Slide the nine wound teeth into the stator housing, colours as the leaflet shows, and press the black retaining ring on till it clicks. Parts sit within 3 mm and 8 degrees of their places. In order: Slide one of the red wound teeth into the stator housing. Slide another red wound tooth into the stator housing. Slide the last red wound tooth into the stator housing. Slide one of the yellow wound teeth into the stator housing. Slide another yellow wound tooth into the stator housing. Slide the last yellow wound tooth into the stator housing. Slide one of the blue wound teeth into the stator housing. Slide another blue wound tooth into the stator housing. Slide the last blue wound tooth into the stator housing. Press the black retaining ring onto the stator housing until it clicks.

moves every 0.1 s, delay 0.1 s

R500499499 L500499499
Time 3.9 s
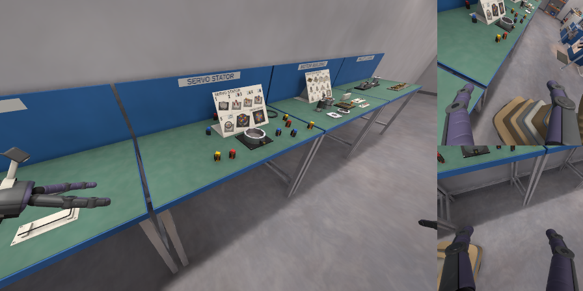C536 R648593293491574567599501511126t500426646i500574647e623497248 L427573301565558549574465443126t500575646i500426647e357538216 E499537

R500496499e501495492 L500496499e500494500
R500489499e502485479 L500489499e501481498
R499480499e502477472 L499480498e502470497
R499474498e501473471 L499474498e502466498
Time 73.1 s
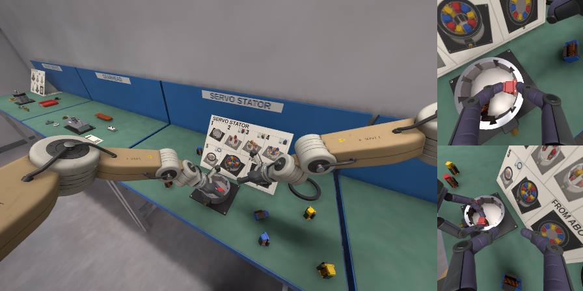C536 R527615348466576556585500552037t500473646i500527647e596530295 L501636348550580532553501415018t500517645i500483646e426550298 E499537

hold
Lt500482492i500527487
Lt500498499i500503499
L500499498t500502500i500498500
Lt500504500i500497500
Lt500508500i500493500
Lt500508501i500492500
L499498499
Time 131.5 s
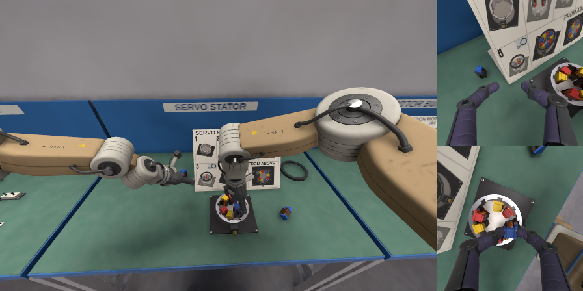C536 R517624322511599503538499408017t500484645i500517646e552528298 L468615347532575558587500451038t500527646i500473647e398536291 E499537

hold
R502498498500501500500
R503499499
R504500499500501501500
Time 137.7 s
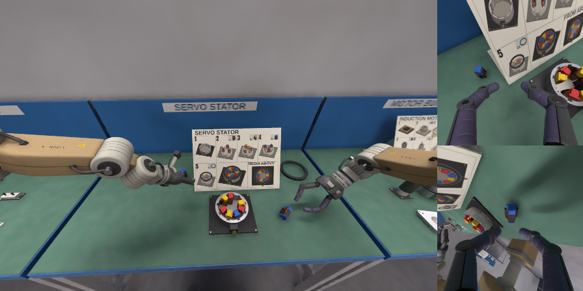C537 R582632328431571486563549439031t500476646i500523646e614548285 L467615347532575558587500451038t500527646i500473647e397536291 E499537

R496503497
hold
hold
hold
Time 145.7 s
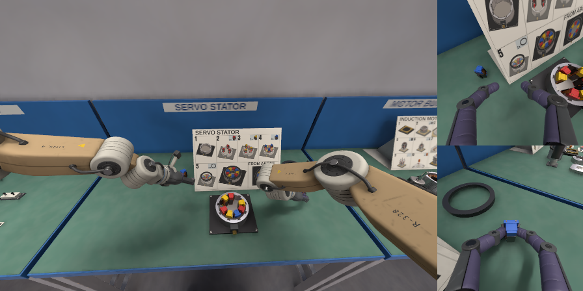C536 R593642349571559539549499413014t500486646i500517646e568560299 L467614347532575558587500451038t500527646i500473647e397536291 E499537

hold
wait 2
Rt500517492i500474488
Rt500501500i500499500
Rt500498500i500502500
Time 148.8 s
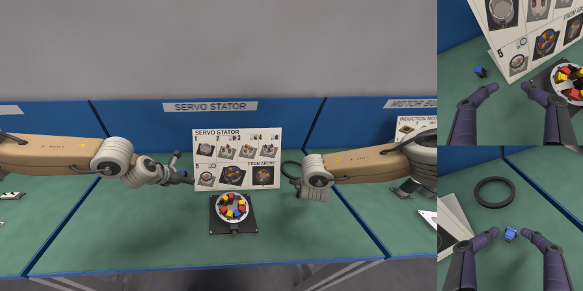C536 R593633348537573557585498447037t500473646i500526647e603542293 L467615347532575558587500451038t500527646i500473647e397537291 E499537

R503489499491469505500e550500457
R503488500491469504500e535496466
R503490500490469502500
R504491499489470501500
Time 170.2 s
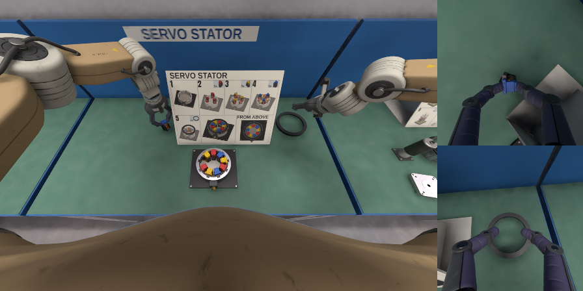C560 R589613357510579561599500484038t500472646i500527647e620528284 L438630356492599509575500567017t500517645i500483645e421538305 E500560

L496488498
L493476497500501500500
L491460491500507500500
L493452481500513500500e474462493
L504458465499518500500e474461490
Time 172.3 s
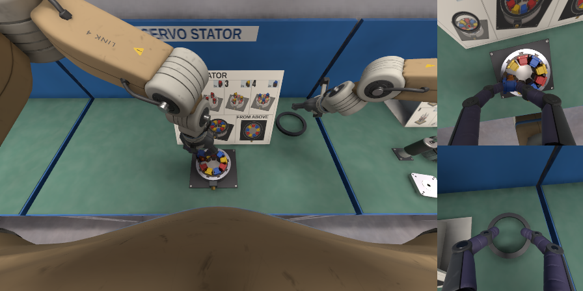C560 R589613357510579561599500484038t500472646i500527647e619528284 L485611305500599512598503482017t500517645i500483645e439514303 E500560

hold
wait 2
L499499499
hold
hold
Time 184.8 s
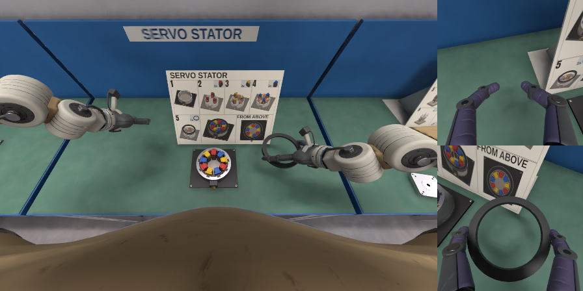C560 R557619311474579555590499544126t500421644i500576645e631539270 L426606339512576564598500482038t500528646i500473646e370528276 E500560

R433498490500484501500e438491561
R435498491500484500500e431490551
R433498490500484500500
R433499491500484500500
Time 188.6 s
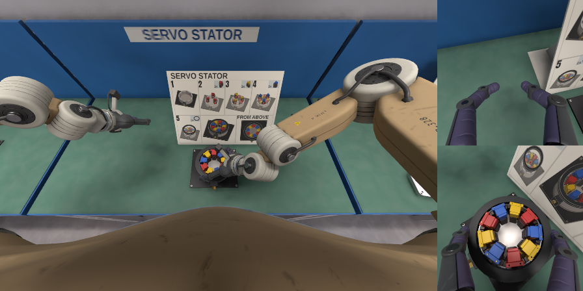C560 R496630304451578539563501578126t500422644i500577645e575547304 L426607339512575564598500481038t500528646i500473646e370528276 E500560

R502511499
hold
hold
R501506499
R501502499
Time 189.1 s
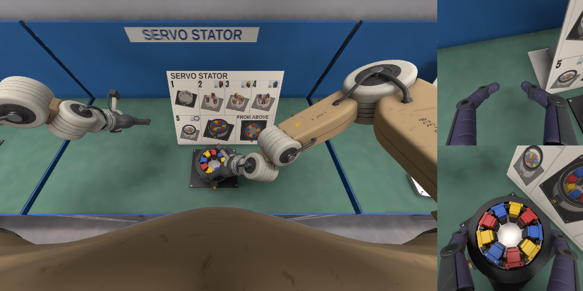C560 R496630304451578539563501578126t500422644i500576645e576548304 L426607340512576564598500481038t500528646i500473646e370528276 E500560

R501499498
R501496498
R500496498
hold
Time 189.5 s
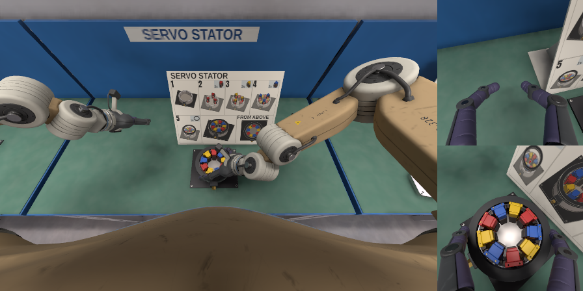C560 R497629304451578539563501578126t500421644i500576645e575546304 L426607339512576564598500481038t500528646i500473646e370528276 E500560

hold
hold
R500499498t500532508i500449506
R500500498t500510504i500483505
Rt500499500i500501500
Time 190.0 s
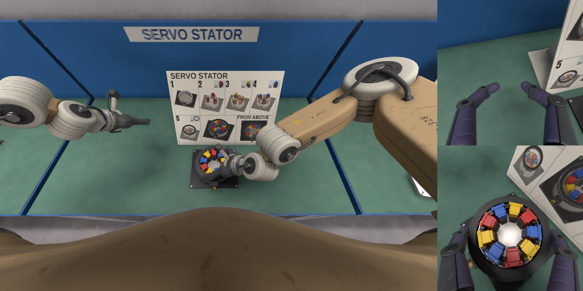C560 R496629304451578539563501578126t500422644i500576645e574546304 L426607339512576564598500481038t500528646i500473646e370528275 E500560

Rt500497499i500503498
Rt500496497i500504497
R501498499t500484488i500516489
R502490499t500487489i500520486
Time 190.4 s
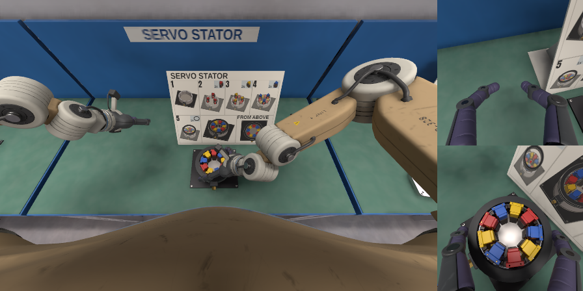C560 R496630303452578539563501578126t500418642i500581642e574547304 L426607339512576564598500482038t500528646i500473646e370528275 E500560

R502480500t500492494i500512492
R501472500t500499499i500501499
R500466499
R500456498
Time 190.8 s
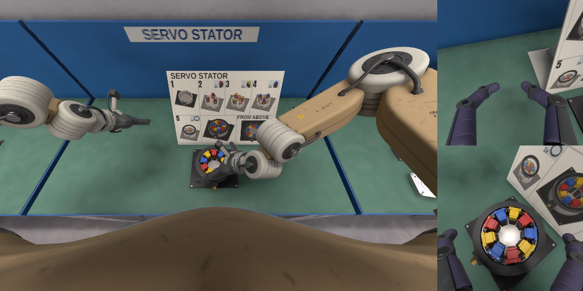C560 R497623304451578539563500578126t500405633i500595633e574541305 L426607339512576564598500481038t500528646i500473646e370528275 E500560

R501449499
R501453499
R501463499e496460494
R501479499
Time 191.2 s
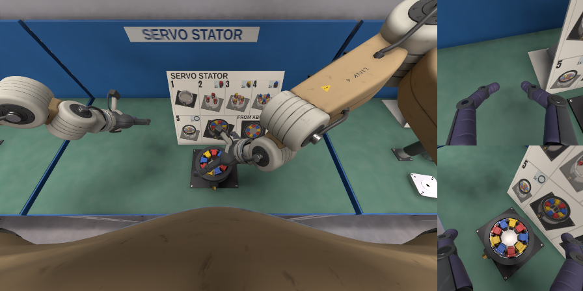C560 R497605304451578539563500578126t500406633i500594634e570524305 L426607339512575564598500482038t500528646i500473646e370528275 E500560

R501492499
hold
hold
hold
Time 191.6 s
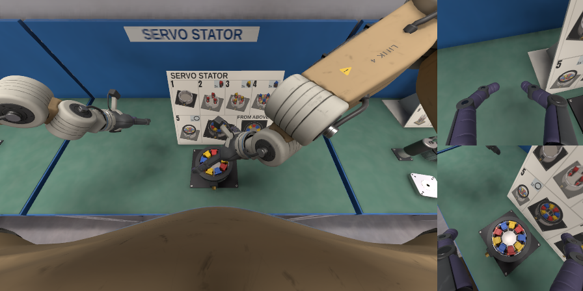C560 R497600304452578539563500578126t500406633i500594634e570517303 L426607339512576564598500481038t500528646i500473646e370528276 E500560

hold
hold
hold
hold
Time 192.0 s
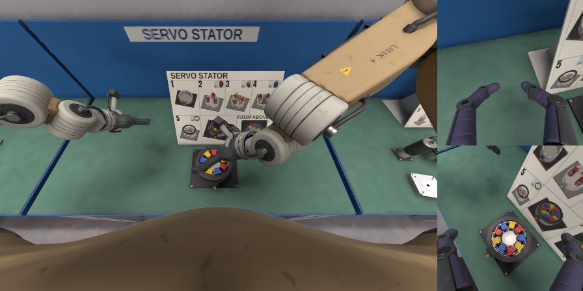C560 R497600304452578539563500578126t500406633i500594634e570517303 L426607339512576564598500481038t500528646i500473646e370528276 E500560

hold
hold
hold
hold
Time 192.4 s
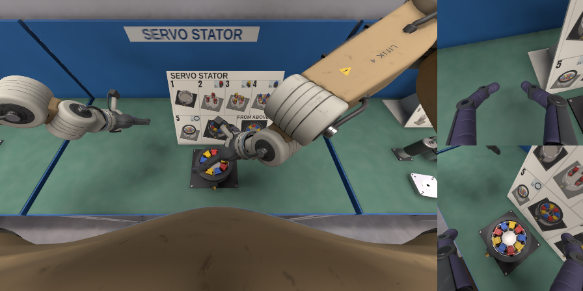C560 R497600304452578539563500578126t500406633i500594634e570517303 L426607339512576564598500481038t500528646i500473646e370528275 E500560

done
